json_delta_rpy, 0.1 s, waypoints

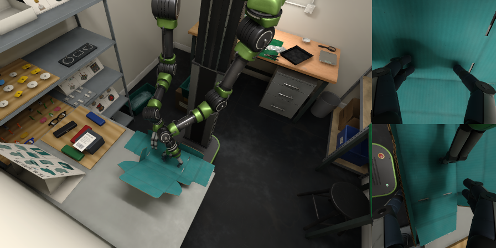R 412 -77 875, 35 25 -90, 93 4 37, 114, tips 0 -66 146, 12 65 147, -12 65 147. L 472 48 821, 10 -3 -99, -1 100 -3, 81, tips 0 48 146, 12 -53 148, -12 -47 147. Base. Camera 959 331 1979, -55 -24 -80, -48 88 6

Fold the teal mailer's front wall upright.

{"right": {"position": {"x": 7.1, "y": -2.4, "z": -33.8}, "rotation": {"roll": -4.4, "pitch": 8.8, "yaw": -1.3}, "grip": 1.00, "thumb": {"thumb_x": 0.0, "thumb_y": -9.6, "thumb_z": -0.5}, "index": {"index_x": 0.0, "index_y": 7.9, "index_z": 0.0}, "middle": {"middle_x": 0.0, "middle_y": 8.0, "middle_z": 0.1}}, "left": {"position": {"x": -5.5, "y": 1.3, "z": -13.6}, "rotation": {"roll": -2.7, "pitch": 0.3, "yaw": 0.5}, "thumb": {"thumb_x": 0.0, "thumb_y": -0.4, "thumb_z": 1.4}, "index": {"index_x": 0.0, "index_y": 3.6, "index_z": -1.0}, "middle": {"middle_x": 0.0, "middle_y": -0.2, "middle_z": 0.2}}, "base": {"forward": -0.8, "left": -0.6, "turn_left": 0.0}}
